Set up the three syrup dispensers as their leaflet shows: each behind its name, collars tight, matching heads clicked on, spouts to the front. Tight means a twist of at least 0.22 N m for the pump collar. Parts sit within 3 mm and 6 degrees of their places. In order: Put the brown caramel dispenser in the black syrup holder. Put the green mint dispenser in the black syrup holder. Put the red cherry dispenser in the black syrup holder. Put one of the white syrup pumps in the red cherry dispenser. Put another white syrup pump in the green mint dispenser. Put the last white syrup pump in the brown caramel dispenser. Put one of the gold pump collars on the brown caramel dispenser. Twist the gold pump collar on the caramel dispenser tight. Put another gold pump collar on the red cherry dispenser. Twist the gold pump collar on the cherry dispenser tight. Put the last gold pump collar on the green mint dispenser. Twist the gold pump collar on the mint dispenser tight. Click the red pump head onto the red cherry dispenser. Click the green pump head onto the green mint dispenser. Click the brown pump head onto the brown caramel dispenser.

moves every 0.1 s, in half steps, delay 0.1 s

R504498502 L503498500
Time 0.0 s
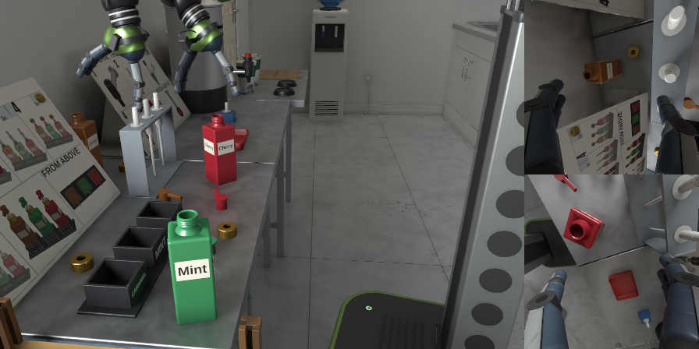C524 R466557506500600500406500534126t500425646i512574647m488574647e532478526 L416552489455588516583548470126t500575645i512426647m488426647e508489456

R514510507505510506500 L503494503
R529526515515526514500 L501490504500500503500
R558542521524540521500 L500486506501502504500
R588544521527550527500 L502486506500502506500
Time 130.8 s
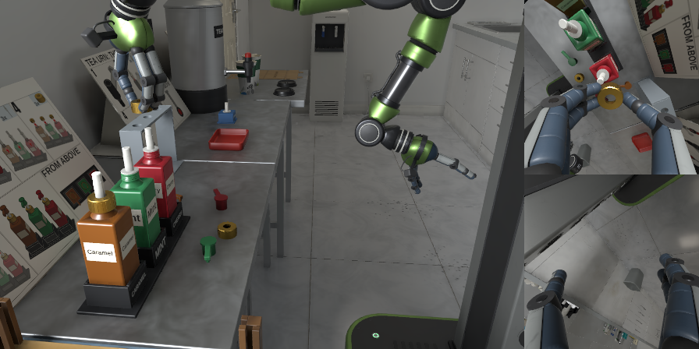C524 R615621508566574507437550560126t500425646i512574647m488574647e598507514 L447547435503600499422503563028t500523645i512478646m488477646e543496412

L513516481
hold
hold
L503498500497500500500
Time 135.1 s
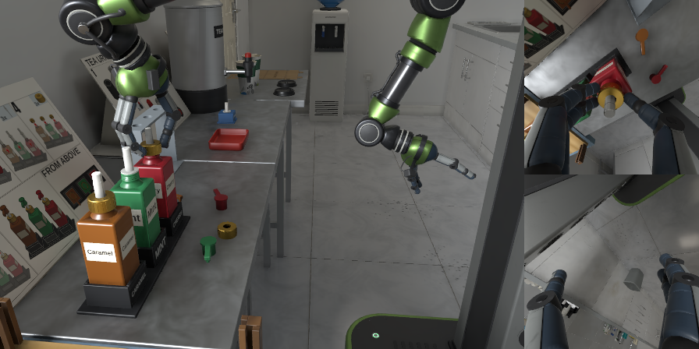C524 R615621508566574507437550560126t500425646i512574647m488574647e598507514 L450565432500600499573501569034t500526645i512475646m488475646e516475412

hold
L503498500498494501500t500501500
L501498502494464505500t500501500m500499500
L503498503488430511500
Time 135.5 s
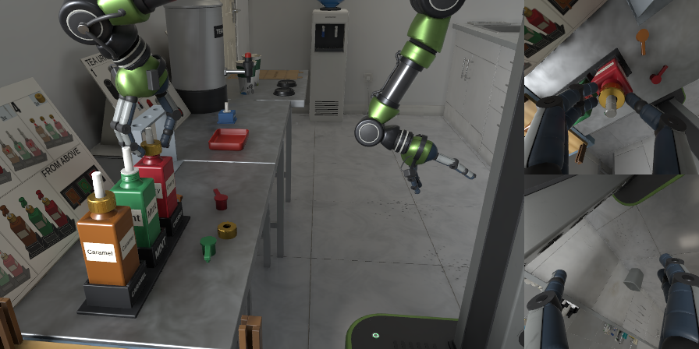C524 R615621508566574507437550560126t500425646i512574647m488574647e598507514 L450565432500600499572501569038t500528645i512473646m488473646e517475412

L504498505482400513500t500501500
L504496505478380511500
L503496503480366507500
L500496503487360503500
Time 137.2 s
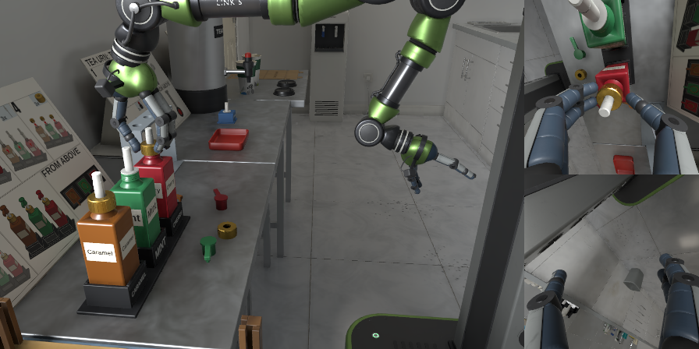C524 R615621508566574507437550560126t500425646i512574647m488574647e598507514 L449565432515599494408517536039t500529645i512473646m488473646e541495413

Lt500495500i500505500m500504500
Lt500501500i500505500m500499500
Lt500499500i500501500m500501500
Lt500490497i500506498m500507498
Lt500482494i500511496m500513496
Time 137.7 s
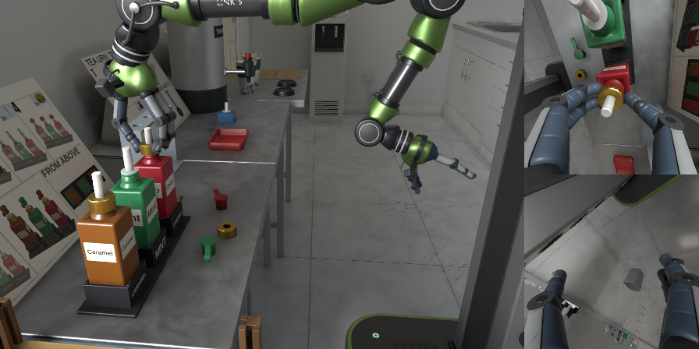C524 R615621508566574507437550560126t500425646i512574647m488574647e598507514 L449564432516599494408517536031t500525646i512478647m488476647e541495413

Lt500485495i500510497m500511497
Lt500485494i500512496m500513496
L503498500500506500500
L504498502499546498500i500513496
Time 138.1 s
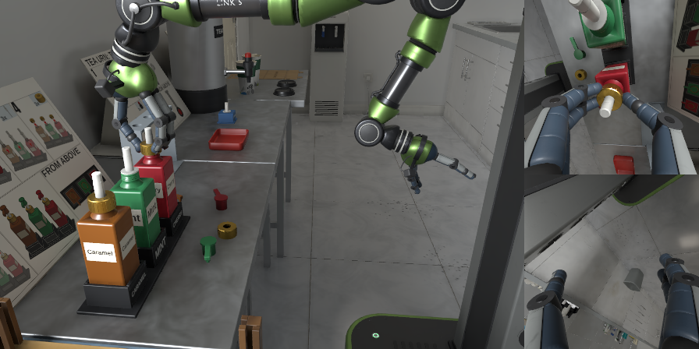C524 R615621508566574507437550560126t500425646i512574647m488574647e598507514 L449565432516599494408517536027t500522645i512478646m488477646e541495413

L506498500499592498500t500485495m500514496
L505498503500626500500
L505498503502642499500t500484494i500514495
L505498503503648500500t500482493i500516494m500516495
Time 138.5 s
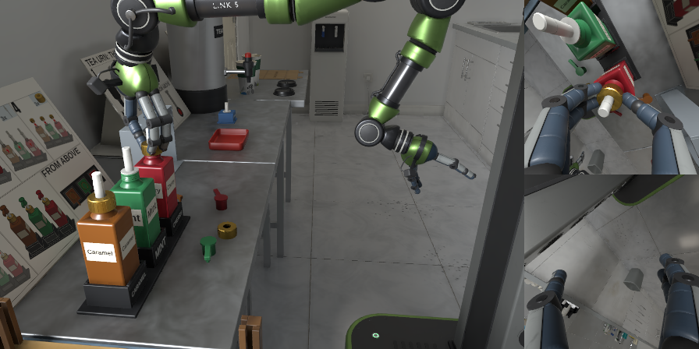C524 R615621508566574507437550560126t500425646i512574647m488574647e598507514 L449565432511598486437518575027t500522644i512478646m488477646e539494413

L504498502503650500500t500480492i500518493m500518494
L504498502503650500500
L506498500502650499500
L507498499500650500500
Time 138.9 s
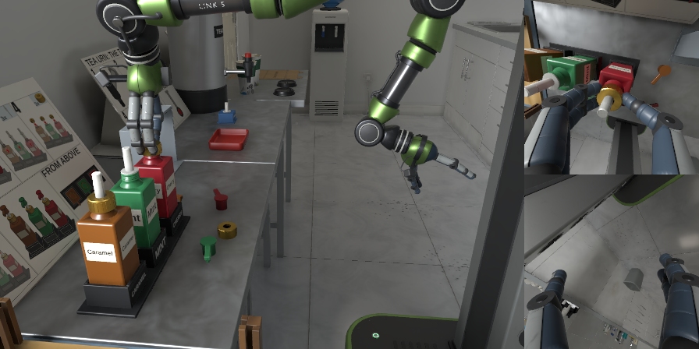C524 R615621508566574507437550560126t500425646i512574647m488574647e598507514 L450565432497598483514518597027t500522644i512479646m488477646e534490412

L506496498499650498500
L506496498499648498500
L505498496499648498500
L505498496499648498500
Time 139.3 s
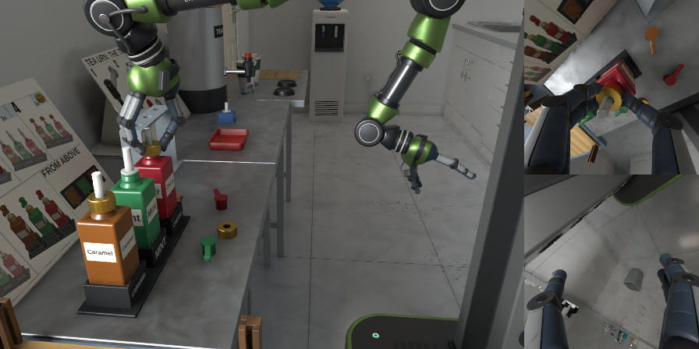C524 R615621508566574507437550560126t500425646i512574647m488574647e598507514 L450565432485598491582518554027t500522644i512479646m488477646e527485414

L505498496499650498500
L502498496499650498500
L502498496499650498500
L499498496497648500500
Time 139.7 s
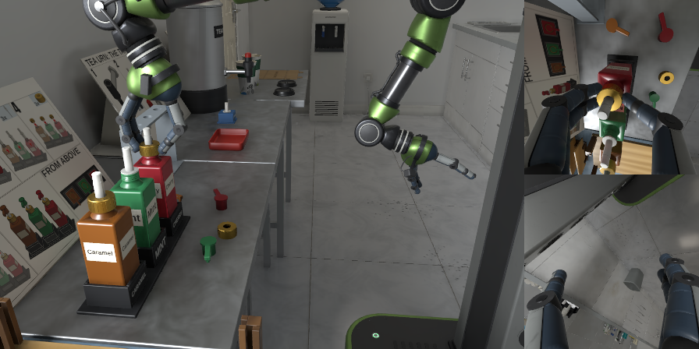C524 R615621508566574507437550560126t500425646i512574647m488574647e598507514 L450565432483598505595518474027t500522644i512479646m488477646e524482417

L500498497498648501500
L500498497498650501500
L500498497498650501500
L500498497498650501500
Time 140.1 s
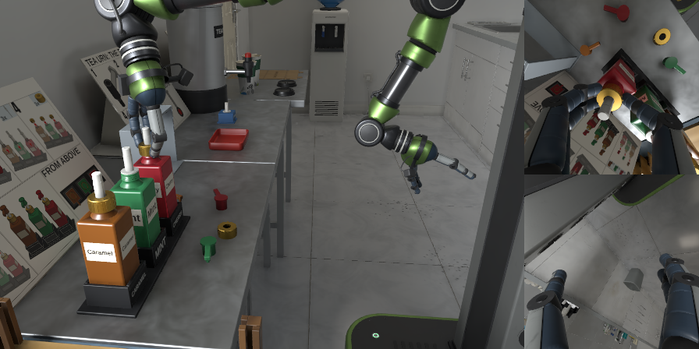C524 R615621508566574507437550560126t500425646i512574647m488574647e598507514 L450565431492598516544518412027t500522644i512479646m488477646e527484418

L499498498498650501500
L499498498498650501500
L500498500498648501500
L500498500498648501500
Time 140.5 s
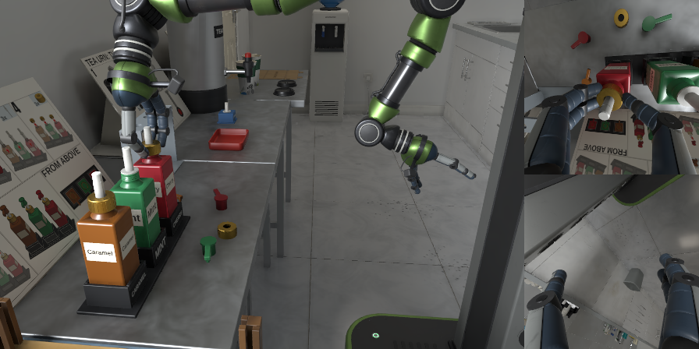C524 R615621508566574507437550560126t500425646i512574647m488574647e598507514 L449565432505598517473518405027t500522644i512479646m488477646e533489418

L498498501501648502500
L498498501501648502500
L500498503501642502500
L498498501501602504500
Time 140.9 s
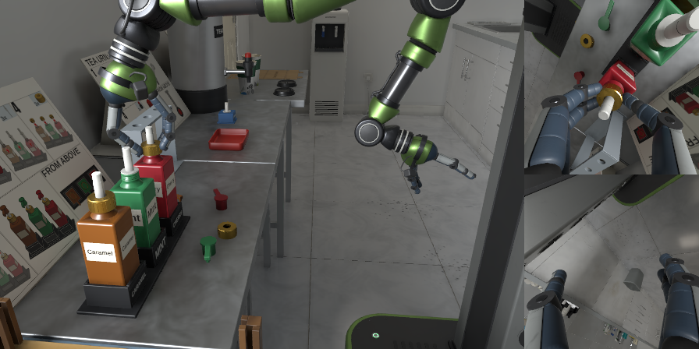C524 R615621508566574507437550560126t500425646i512574647m488574647e598507514 L449565432517598507411518457027t500522644i512479646m488477646e539493416

hold
L502498499501522502500
hold
hold
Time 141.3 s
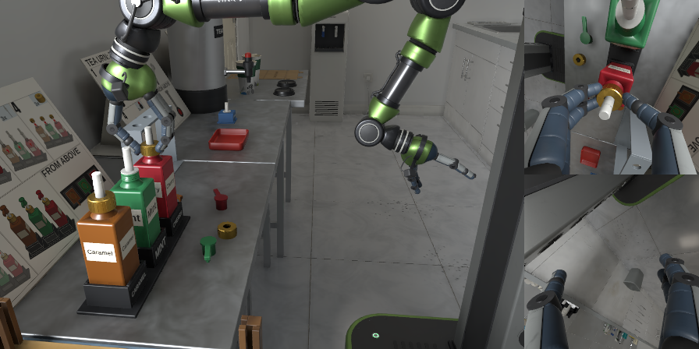C524 R615621508566574507437550560126t500425646i512574647m488574647e598507514 L449565432517599500401517500026t500522644i512479646m488477646e541494414

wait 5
L504498502
hold
hold
hold
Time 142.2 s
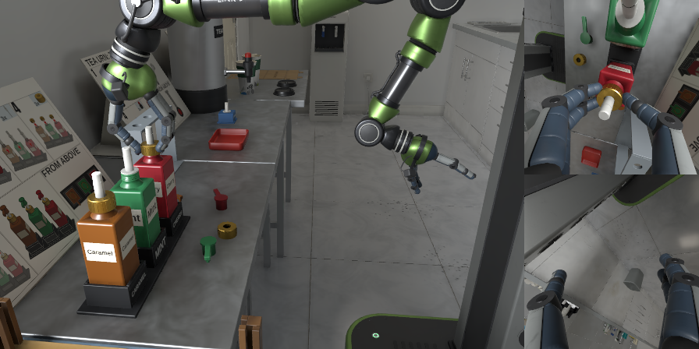C524 R615621508566574507437550560126t500425646i512574647m488574647e598507514 L449565432517599500401517501026t500522644i512479646m488477646e541495414

Lt500486495i500514495m500514495
Lt500495499i500505499m500505499
Lt500501500i500499500m500499500
Lt500501500i500498500m500498500
Lt500502500i500497500m500497500
Lt500502500i500497500m500497500
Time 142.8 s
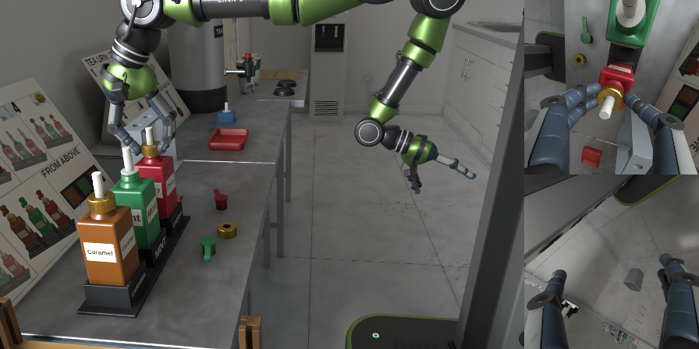C524 R615621508566574507437550560126t500425646i512574647m488574647e598507514 L449565432517599500401517501031t500524645i512477646m488475646e541495414

hold
L502498499
L502498499500492500500t500502500i500498500
L503498497500452500500i500498500
L505498496500408500500t500502501
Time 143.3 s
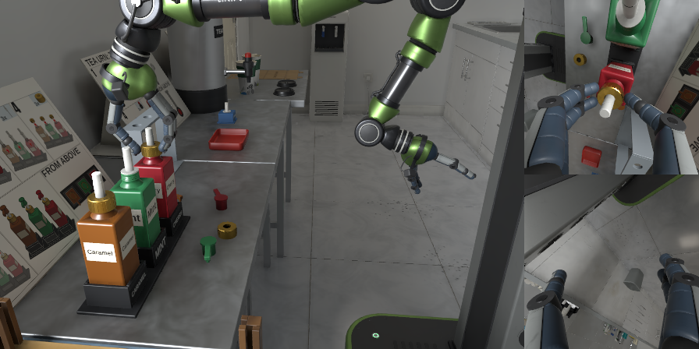C524 R615621508566574507437550560126t500425646i512574647m488574647e598507514 L449565432517598500402517500036t500526645i512474647m488473647e541494414

L505498496500374500500
L503498495500358500500
L502498496498352501500t500501500
L502498496497350500500
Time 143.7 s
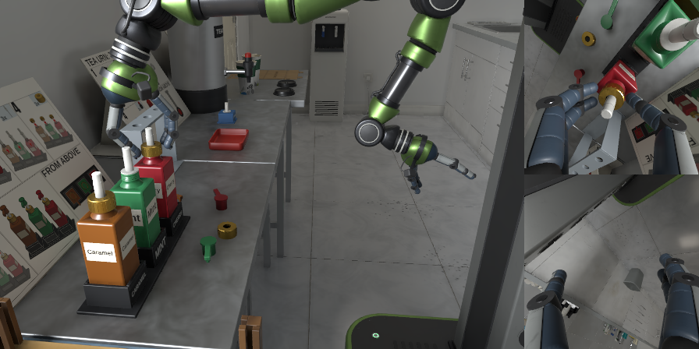C524 R615621508566574507437550560126t500425646i512574647m488574647e598507514 L450565432515598511419519445039t500528646i512472647m488473647e539493416

L503498497497350500500
L506498498497350500500
L506498498497352500500m500499500
L507496499499352498500
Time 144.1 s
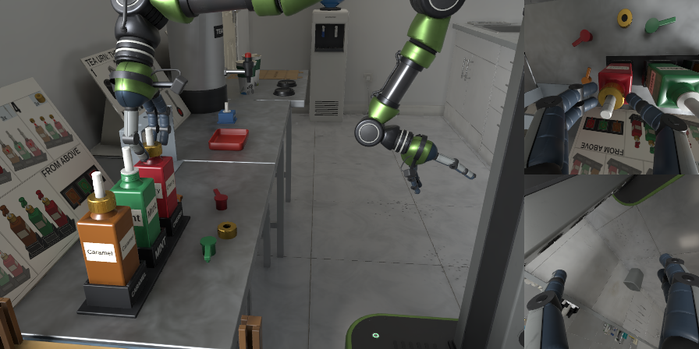C524 R615621508566574507437550560126t500425646i512574647m488574647e598507514 L450565432502598518488518402040t500529645i512472647m488473647e533489418

L507498499499352498500
L507498499499350498500
L506498500499352498500
L504496502502352499500
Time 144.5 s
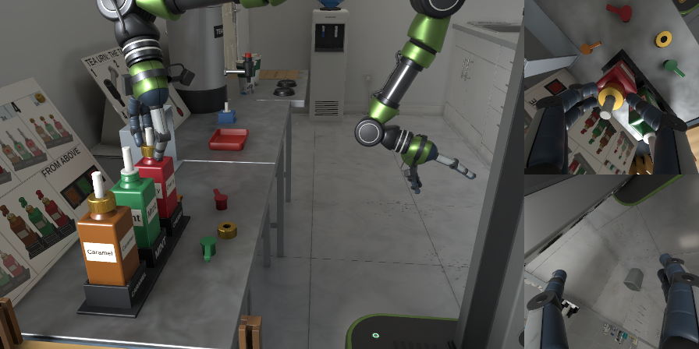C524 R615621508566574507437550560126t500425646i512574647m488574647e598507514 L450565432488598513565518426040t500529645i512472647m488472647e527484418

L504496502502352499500
L504496502502350499500
L504498505502350499500
L503498503502350499500
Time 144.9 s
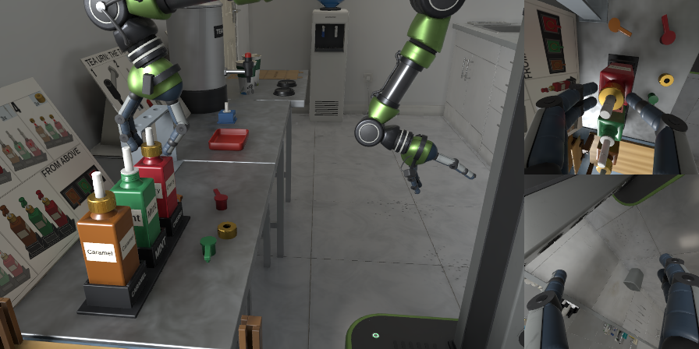C524 R615621508566574507437550560126t500425646i512574647m488574647e598507514 L450565432482598500598518499040t500529645i512472647m488472647e525483416

L503498503502352499500
L501498502502352499500
L500498503502352499500
L500498503503350500500
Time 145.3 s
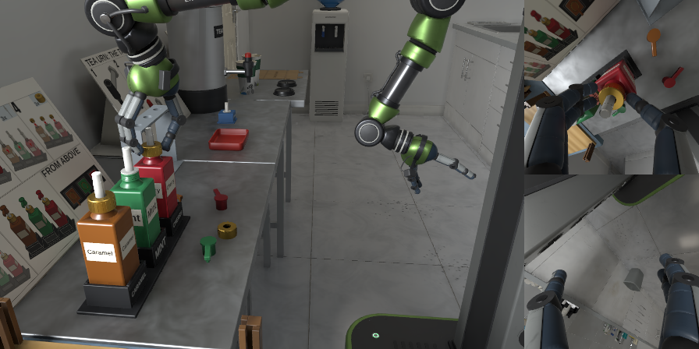C524 R615621508566574507437550560126t500425646i512574647m488574647e598507514 L450565432486598488573518566040t500529645i512472647m488472647e528486414

L498498501501350502500
L500498500501350502500
L499498498501352502500
L499498498501352502500
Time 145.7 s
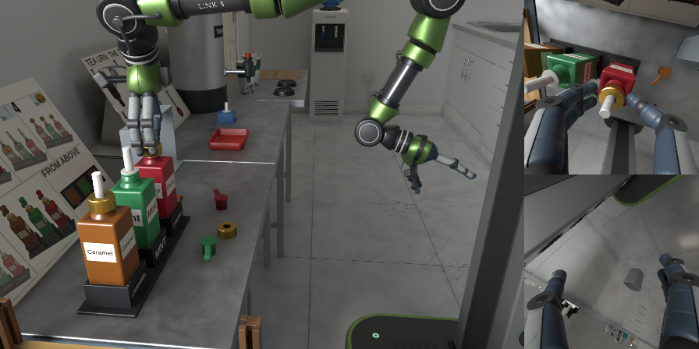C524 R615621508566574507437550560126t500425646i512574647m488574647e598507514 L450565432503598482489519598040t500529645i512472647m488472647e534491412

L499498498501352502500
L499500498500360503500
L498498501501398504500
hold
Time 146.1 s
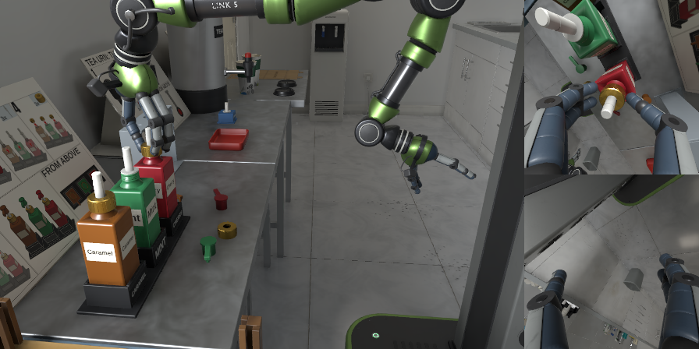C524 R615621508566574507437550560126t500425646i512574647m488574647e598507514 L449565432515598489420519557040t500529645i512472647m488472647e539494413

hold
L501498502500494500500
hold
hold
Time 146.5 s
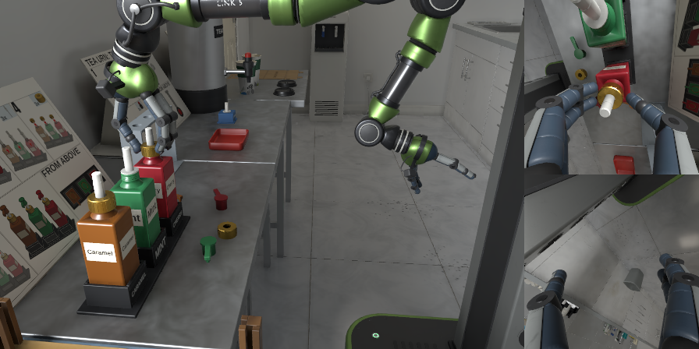C524 R615621508566574507437550560126t500425646i512574647m488574647e598507514 L449565432516599494408517536040t500529645i512472647m488472647e541495413

hold
Lt500495500i500505500m500505500
hold
Lt500495500i500505500m500505500
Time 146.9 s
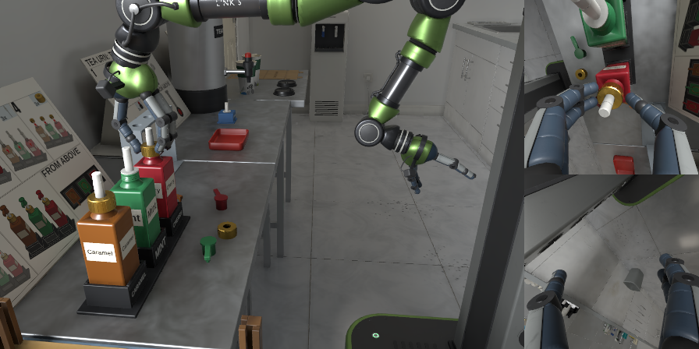C524 R615621508566574507437550560126t500425646i512574647m488574647e598507514 L449565432516598494408518536036t500527645i512475647m488474647e540494413

Lt500495500i500505500m500505500
Lt500500499i500501500m500502500
Lt500492497i500507498m500506498
Lt500483494i500513496m500513496
Lt500476490i500518493m500518493
Lt500478491m500517494
Li500519494m500518494
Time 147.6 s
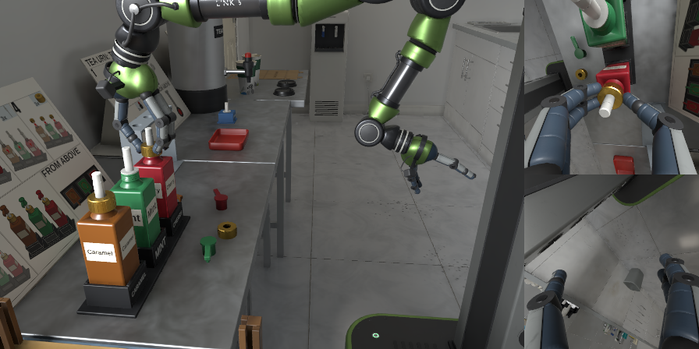C524 R615621508566574507437550560126t500425646i512574647m488574647e598507514 L449565432516598494408518536028t500522644i512478646m488478646e540494413

L503498500500524500500
L506498500500570500500
L506498500500612500500
L504498502500638500500
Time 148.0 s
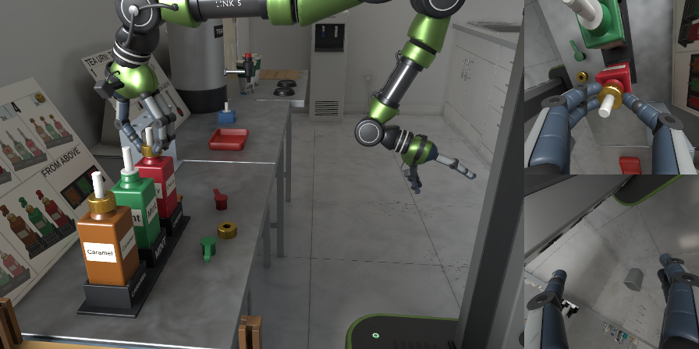C524 R615621508566574507437550560126t500425646i512574647m488574647e598507514 L449565432516598491414518547027t500522644i512478647m488478646e540494413

L504498502501646502500
L505498503503648500500
L504498502503650500500
L504498502502650499500
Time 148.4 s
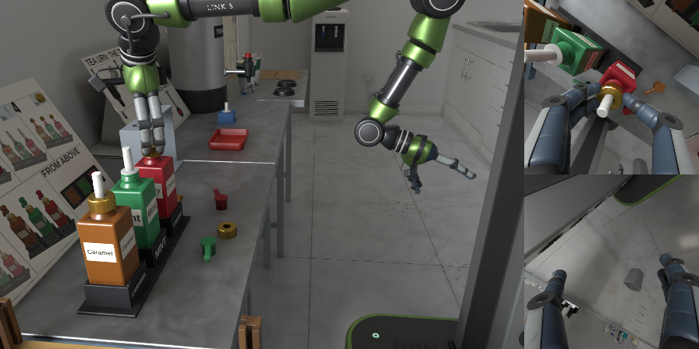C524 R615621508566574507437550560126t500425646i512574647m488574647e598507514 L450565432505598482473518594027t500522644i512478647m488478646e536492412

L506498500502650499500
L506498500502648499500
L506498498502648499500
L506498498500648497500
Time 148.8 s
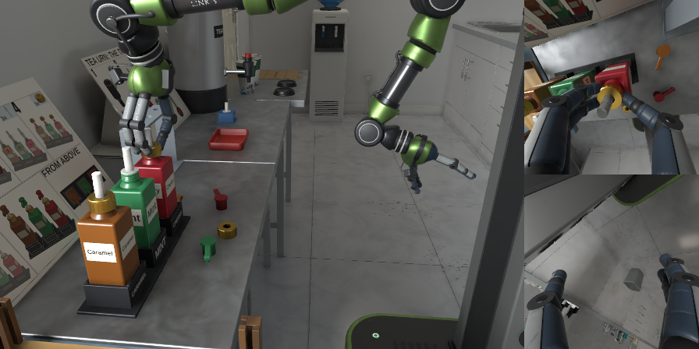C524 R615621508566574507437550560126t500425646i512574647m488574647e598507514 L450565432490598485553518583027t500522644i512478647m488478646e530487413

L505498496499650498500
L505498496499650498500
L503498497499650498500
L503498497499648498500
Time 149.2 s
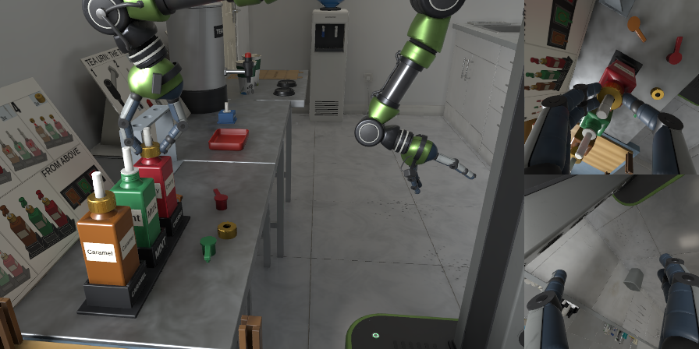C524 R615621508566574507437550560126t500425646i512574647m488574647e598507514 L450565432482598497597519516027t500522644i512478647m488478646e525483416

L502498496499648498500
L502498496499650498500
L500498497499650498500
L500498497497650500500
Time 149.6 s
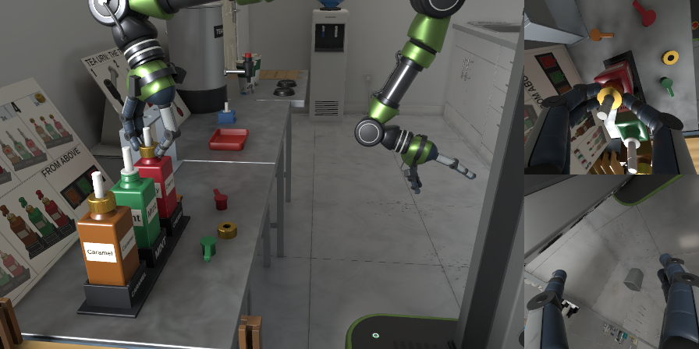C524 R615621508566574507437550560126t500425646i512574647m488574647e598507514 L450565432486598512576518438027t500522644i512478647m488478646e525483418

L500498497497650500500
L500498500498650501500t500480493i500519493
L500498500498648501500
L500498500498648501500
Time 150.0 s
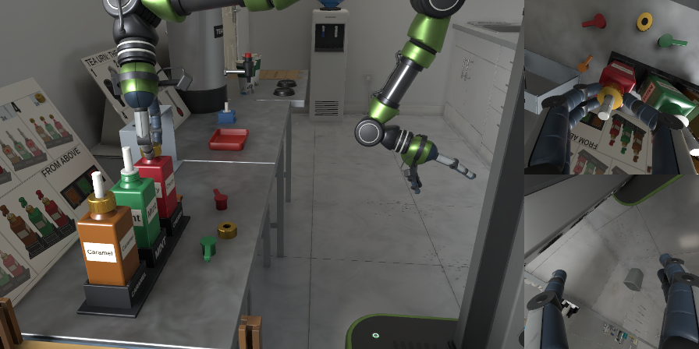C524 R615621508566574507437550560126t500425646i512574647m488574647e598507514 L449565432500598518504518402027t500522644i512478647m488478646e531487418

L500498500498648501500
L500498500498650501500
L500498500500650503500
L498498501500648503500
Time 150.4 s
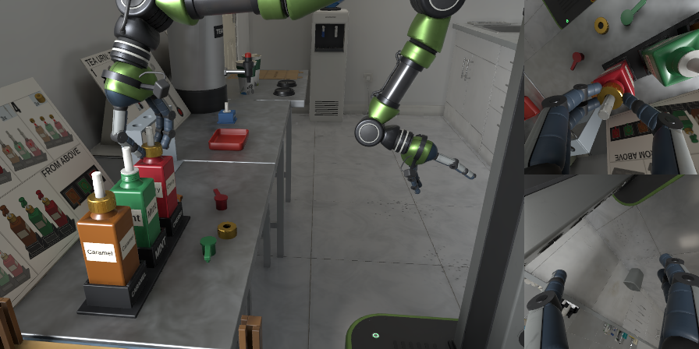C524 R615621508566574507437550560126t500425646i512574647m488574647e598507514 L449566432514598512429518432027t500522644i512478647m488478646e537492417

L498498501500622503500
L498498501500578503500
hold
L502498499
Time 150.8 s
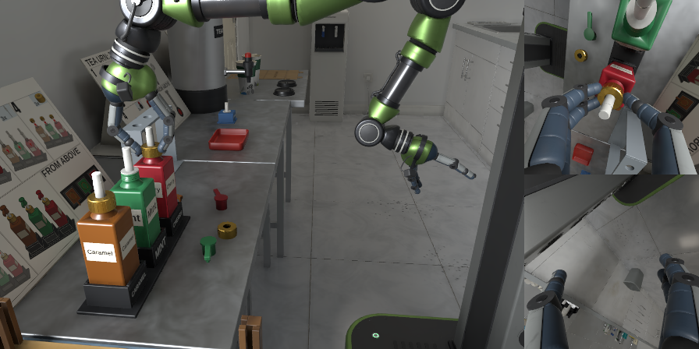C524 R615621508566574507437550560126t500425646i512574647m488574647e598507514 L449566432518598500402518495027t500522644i512478646m488478646e540494415

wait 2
Lt500484495i500514495m500514496
Lt500495499i500505499m500505499
Lt500501500i500499500m500499500
Lt500502500i500498500m500498500
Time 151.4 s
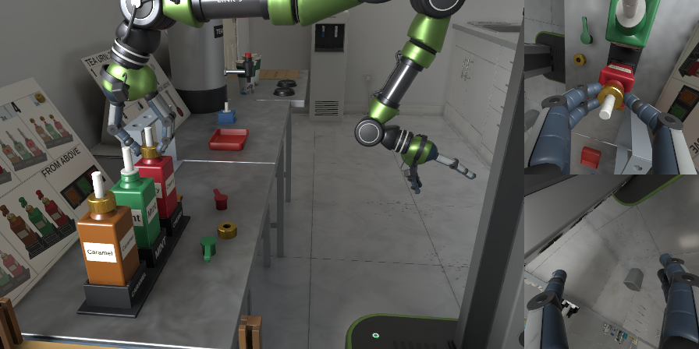C524 R615621508566574507437550560126t500425646i512574647m488574647e598507514 L449566432517598500402517500028t500523645i512478646m488478646e540494414

Lt500502500i500497500m500497500
Lt500502500i500497500m500497500
hold
Li500497500m500498500
Lt500501500
Lt500502500m500499500
L502498499500494500500m500499500
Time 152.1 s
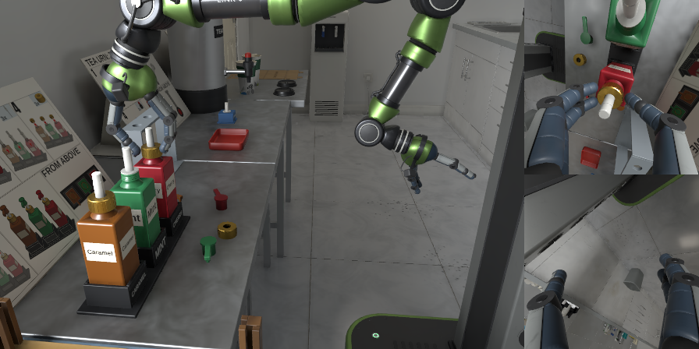C524 R615621508566574507437550560126t500425646i512574647m488574647e598507514 L449566432517598500402517500038t500527645i512472647m488473647e540494414

L503498497500456500500
L505500496500410500500
L505500496500376500500
L503500495500360500500
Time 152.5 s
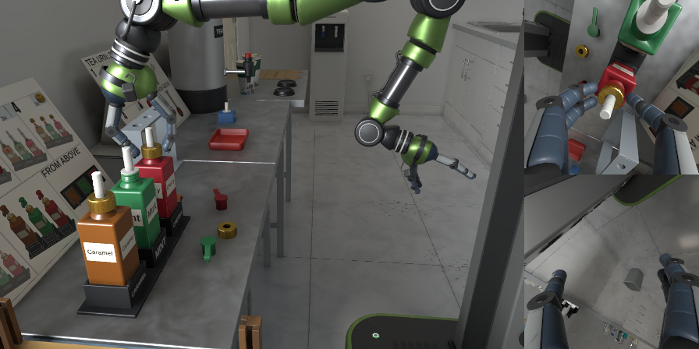C524 R615621508566574507437550560126t500425646i512574647m488574647e598507514 L449566432517598505406518472040t500529645i512472647m488472647e540494415

L502498496498354501500
L502498496498354501500
L503496497498354501500
L506496498498354501500
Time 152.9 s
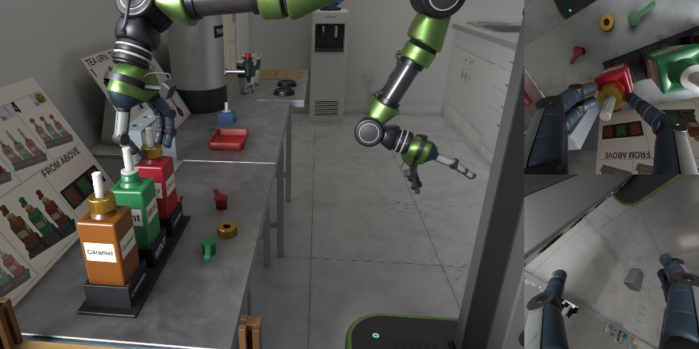C524 R615621508566574507437550560126t500425646i512574647m488574647e598507514 L450566432508598517456518412040t500529645i512472647m488472647e536491417

L506498498497354500500
L506498498499354498500
L506498500499354498500
L506498500499354498500
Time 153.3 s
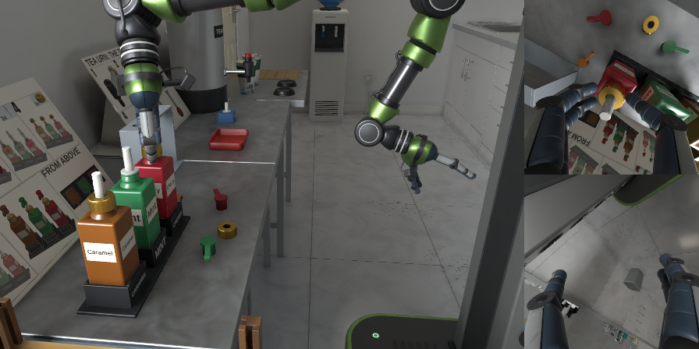C524 R615621508566574507437550560126t500425646i512574647m488574647e598507514 L450566432493598517535518408040t500529645i512472647m488472647e530487419

L504496502499354498500
L506496500500354497500
L506496500502354499500
L504498502502354499500
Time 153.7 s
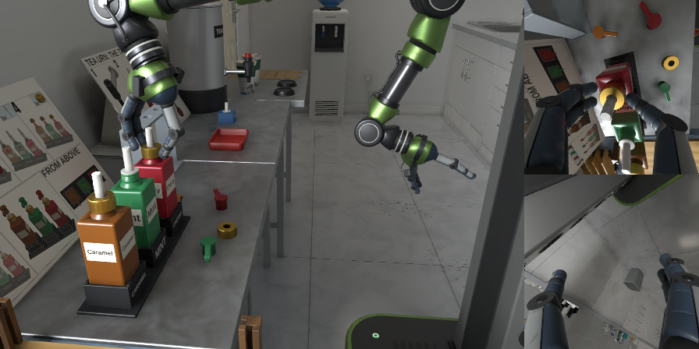C524 R615621508566574507437550560126t500425646i512574647m488574647e598507514 L450566432483598506591518464040t500529645i512472647m488472647e525482418

L503498503502354499500
L503498503502362499500
L504498502502400499500
L506498500502444499500
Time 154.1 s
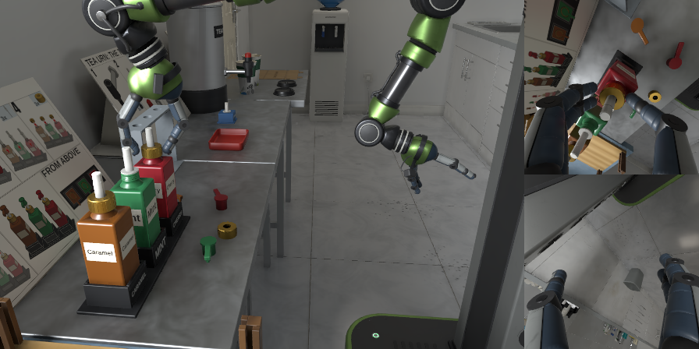C524 R615621508566574507437550560126t500425646i512574647m488574647e598507514 L450566432484598492590518541040t500529645i512472647m488472647e525483415

hold
hold
hold
L502498499500500500500
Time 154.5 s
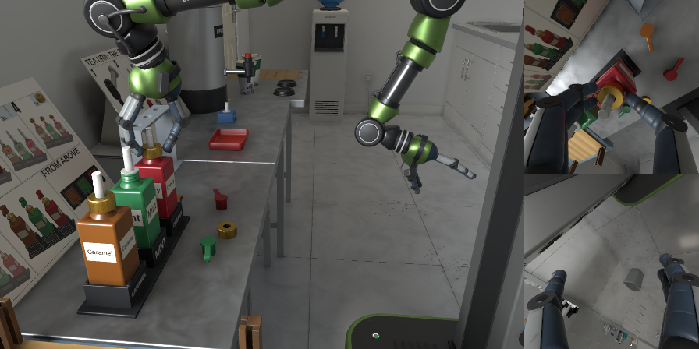C524 R615621508566574507437550560126t500425646i512574647m488574647e598507514 L450566432486599491582517555040t500529645i512472647m488472647e526484414

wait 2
Lt500496500i500506500m500505500
hold
Lt500496500m500505500
Lt500496500i500506500m500505500
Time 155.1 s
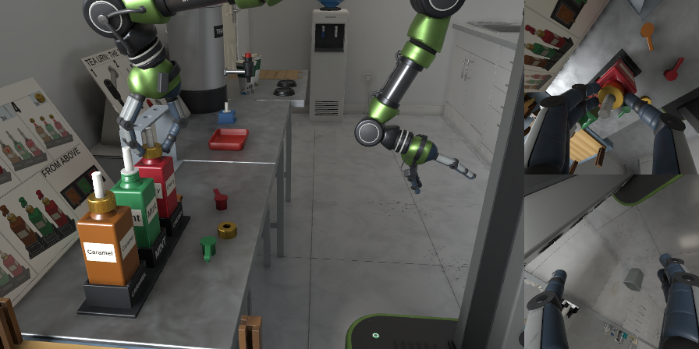C524 R615621508566574507437550560126t500425646i512574647m488574647e598507514 L450566432486599490582517555032t500526645i512477647m488477647e526484414

Lt500501500i500502500m500505500
Lt500499500m500501500
Lt500491497i500507497m500506497
Lt500481493i500513495m500512495
Lt500483494m500512496
Li500513496
hold
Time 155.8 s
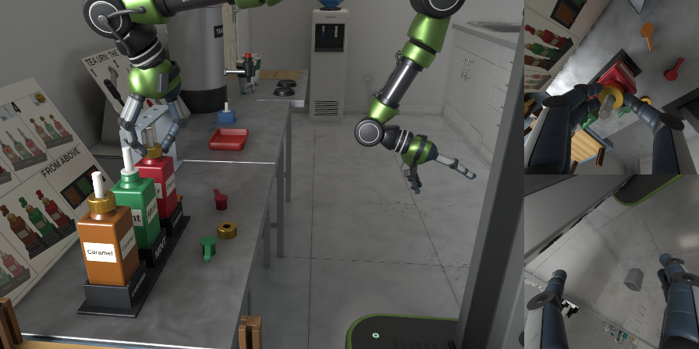C524 R615621508566574507437550560126t500425646i512574647m488574647e598507514 L450566432486599490582517555027t500523644i512479646m488479646e526484414

hold
L503498500500522500500
L503498497500560500500
L503498497500598500500
L505498496500618500500
